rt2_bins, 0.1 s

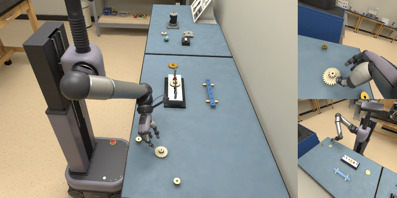R 400 -331 64, 47 -20 -86, -39 -92 0, 22, tips 12 15 104, 13 64 106, 5 36 62, -8 34 55. Base. Camera 414 -879 770, -5 75 -66, 100 8 0

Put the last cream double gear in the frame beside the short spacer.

0 131 127 123 128 128 128 185 128 128 128 128 128 128 128 128 128 128 128 128 128 128 128
